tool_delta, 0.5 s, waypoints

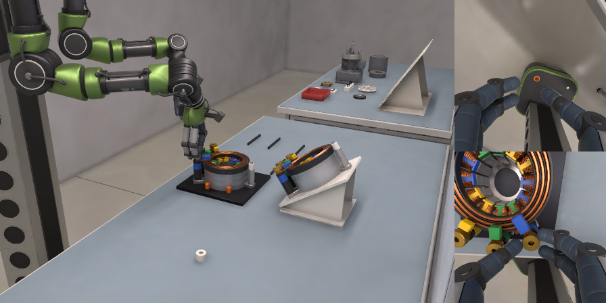R -85 463 1112, 0 100 0, -34 0 -94, 18, tips 0 -18 145, 12 17 147, -12 17 147. L -167 473 1505, 0 100 0, 22 0 -98, 26, tips 0 22 146, 12 -21 147, -12 -21 147. Base. Camera 1365, 0 38 92, 100 0 0

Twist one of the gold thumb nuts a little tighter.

R501500500501501466502t500501501i500499500m500500500 L500500500500500500499t500500500i500500500m500500501 B500500500
